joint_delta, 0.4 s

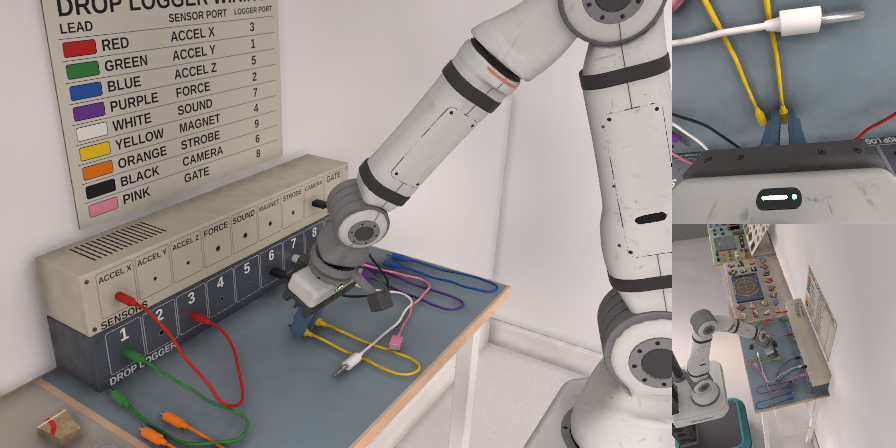R joints -20 10 132 -33 16 52, 499 120 835, 43 -1 -90, 3 100 0, 10. Torso joints 350. Camera -14 752 1340, 54 -75 -39, -81 -58 0

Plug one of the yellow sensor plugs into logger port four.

R501448463613579379490
